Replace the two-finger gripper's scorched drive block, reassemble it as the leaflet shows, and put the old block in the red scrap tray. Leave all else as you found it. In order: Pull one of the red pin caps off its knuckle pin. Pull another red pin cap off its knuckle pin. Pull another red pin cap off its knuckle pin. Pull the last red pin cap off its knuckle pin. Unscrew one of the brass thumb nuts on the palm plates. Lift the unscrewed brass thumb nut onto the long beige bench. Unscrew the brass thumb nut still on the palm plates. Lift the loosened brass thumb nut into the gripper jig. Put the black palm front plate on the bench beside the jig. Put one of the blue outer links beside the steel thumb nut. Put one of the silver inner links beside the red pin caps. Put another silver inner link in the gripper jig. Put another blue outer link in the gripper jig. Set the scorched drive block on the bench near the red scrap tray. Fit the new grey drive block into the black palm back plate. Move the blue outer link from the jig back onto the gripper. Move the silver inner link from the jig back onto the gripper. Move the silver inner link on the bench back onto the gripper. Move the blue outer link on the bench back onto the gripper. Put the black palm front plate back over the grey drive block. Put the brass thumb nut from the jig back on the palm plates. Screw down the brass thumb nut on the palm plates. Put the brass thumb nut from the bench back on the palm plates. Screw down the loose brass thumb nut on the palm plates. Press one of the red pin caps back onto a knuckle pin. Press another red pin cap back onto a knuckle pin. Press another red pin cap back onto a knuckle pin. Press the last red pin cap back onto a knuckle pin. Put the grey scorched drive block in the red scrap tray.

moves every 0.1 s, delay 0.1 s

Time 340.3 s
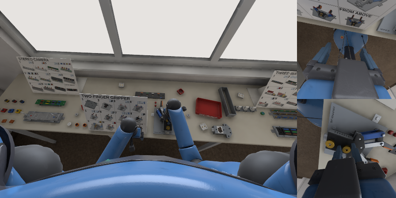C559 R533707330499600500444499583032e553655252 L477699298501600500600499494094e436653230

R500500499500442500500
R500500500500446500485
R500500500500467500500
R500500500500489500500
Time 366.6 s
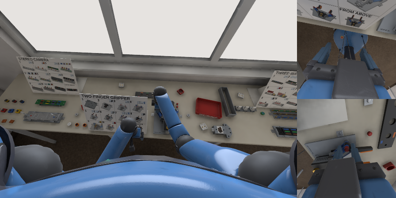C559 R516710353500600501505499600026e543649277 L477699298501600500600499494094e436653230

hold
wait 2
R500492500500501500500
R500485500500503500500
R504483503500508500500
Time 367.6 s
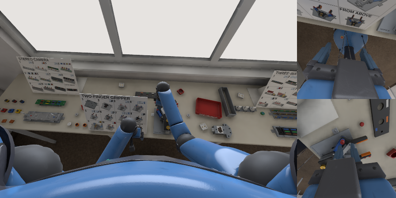C559 R521702356500600501533499594026e544648279 L477699298501600500600499494094e436653230

R509499515500529500500
R500499517500530500500
R493499518500533500500
R487499520500538500500
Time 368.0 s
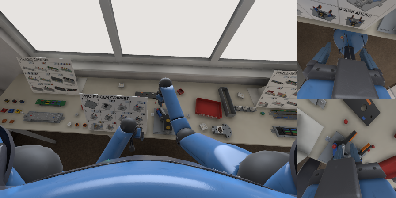C559 R524702363501600501573499569026e544646284 L477699298501600500600499494094e436653230

R482501522500541500500
R481503521500539500500
R484505518500533500500
R489508512501525500500
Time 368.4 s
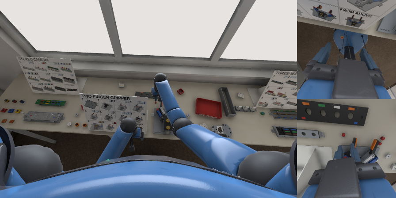C559 R516703371501600500599499516026e540639295 L477699298501600500600499494094e436653230

R494513507501516500500
R498520503500508500500
R499524502
R500521501
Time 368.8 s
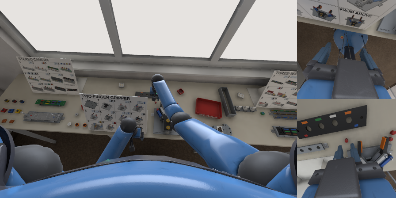C559 R513710374502600499600498495026e537635300 L477699298501600500600499494094e436653230

R501513500
hold
R501501500
hold
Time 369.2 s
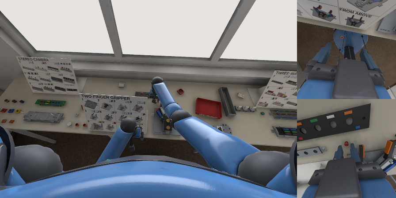C559 R514715374501600500600499495026e537633302 L477699298501600500600499494094e436653230

hold
hold
R500506500
R499511500501500501500
R499511500
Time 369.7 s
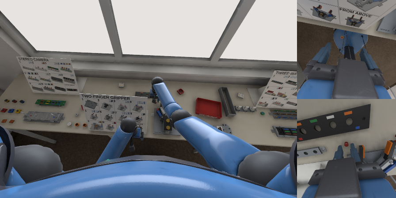C559 R514717374501600500600499495026e536633303 L477699298501600500600499494094e436653230

R500510500
R500508500
R500507500
R500504500
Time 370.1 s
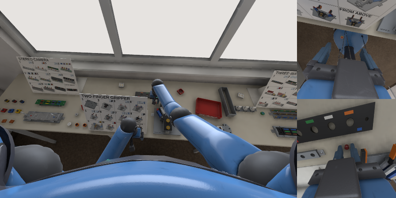C559 R514721374501600500600499495026e536631305 L477699298501600500600499494094e436653230

hold
hold
R500499500500500500483
R500500500
hold
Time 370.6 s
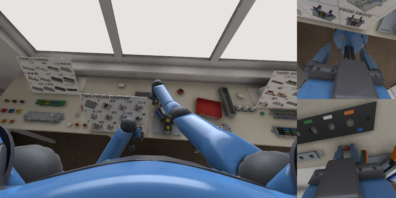C559 R514722374501600500600500495026e536630305 L477699298501600500600499494094e436653230

hold
hold
hold
R500500500500500500495
hold
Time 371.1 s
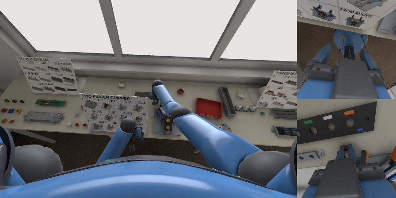C559 R514722374501600500600499495014e536630305 L477699298501600500600499494094e436653230

hold
R499491499
R499481499
R499472499
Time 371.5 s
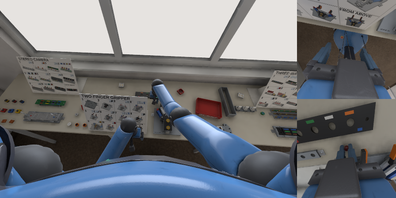C559 R513720374500600501600500495014e536631304 L477699298501600500600499494094e436653229

R499465499
R500468499499498500500
R502475498499495500500
R503483495500487500500
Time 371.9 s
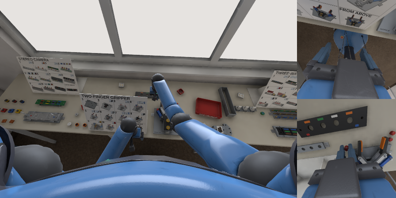C559 R513706374500600500600500498014e537636300 L477699298501600500600499494094e436653230

R505489492500477500500
R507493486500468499500
R508495483500462500500
R509497481500458500500
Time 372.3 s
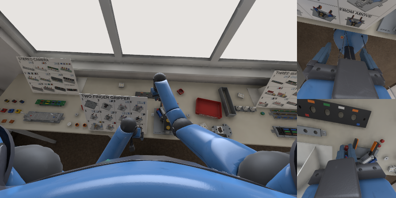C559 R516701369500600501593499537014e539640294 L477699298501600500600499494094e436653229

R509498482500457500500
R509501483499457499500
R508503484499457499500
R507505485500461500500
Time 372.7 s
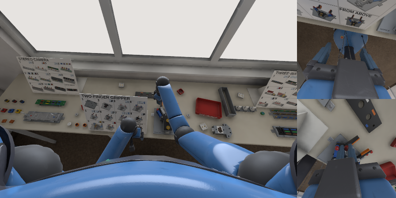C559 R520701362500600501551499586014e542645287 L477699298501600500600499494094e436653230

R507508486500467500500
R505510490500476500500
R503509495500485500500
R501506498500493500500
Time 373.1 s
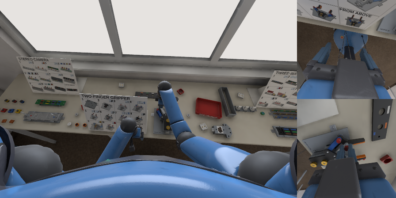C559 R523705357500600501509499600014e544647281 L477699298501600500600499494094e436653230

hold
hold
R500499500500500500500
hold
hold
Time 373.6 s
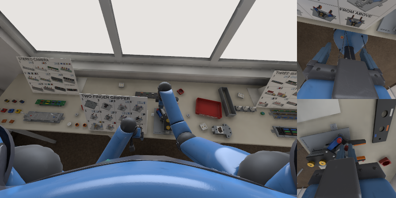C559 R523706357500600501505500600014e545648280 L477699298501600500600499494094e436653230

hold
R500501500
R501503500
R502505500
R502505500
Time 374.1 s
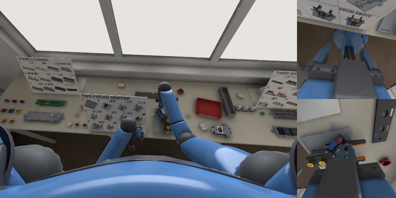C559 R523706357500600501505499600014e545648280 L477699298501600500600499494094e436653230

R501505500
R500505499
R500506499
R500506501
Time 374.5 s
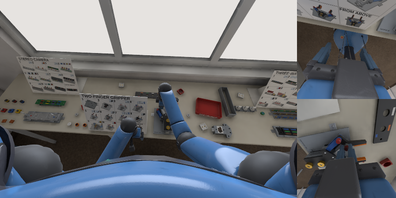C559 R523708357500600500505500600014e545648280 L477699298501600500600499494094e436653230

hold
hold
hold
R500500501
hold
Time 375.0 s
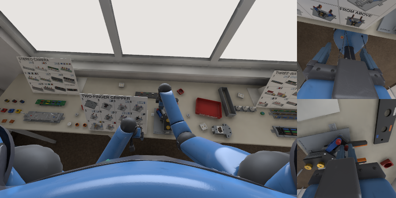C559 R523709358500600500505500600014e545648281 L477699298501600500600499494094e436653230

hold
hold
R500500500500500500500
hold
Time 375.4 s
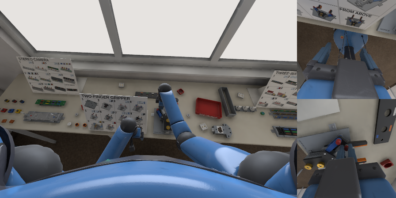C559 R523709357500600500505500600014e545648281 L477699298501600500600499494094e436653230

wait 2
R500500500500500500514
R500500500500500500512
R501501500501500500500
hold
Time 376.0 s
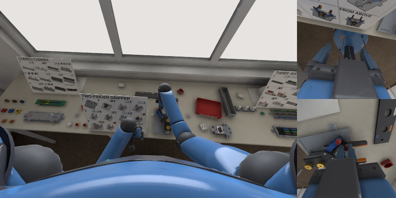C559 R523709357500600500505500600014e545647281 L477699298501600500600499494094e436653230

hold
hold
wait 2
R500493500
R501485500500502500500
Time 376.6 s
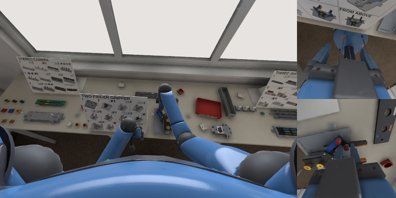C559 R523710357500600501505499600026e545648280 L477699298501600500600499494094e436653230

R505484501500506500500
R510487503500512500500
R518491507500520500500
R525494511500528500500
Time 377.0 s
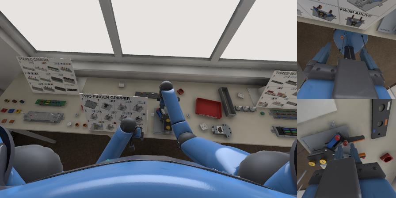C559 R526703358500600501515499599026e546648280 L477699298501600500600499494094e436653230

R530496513500535500500
R532496514500540500500
R531497513500543500500
R529499512500542500500
